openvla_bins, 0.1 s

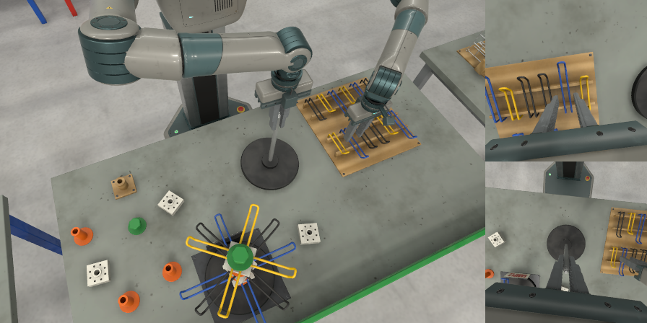R 95 -106 863, -1 47 88, 94 -30 17, 14. L 380 -91 1068, -1 47 88, -92 35 -20, 38. Base. Camera 944, 1 -47 -88

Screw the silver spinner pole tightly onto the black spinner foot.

128 128 128 128 128 128 83 128 128 128 128 128 128 75 128 128 128
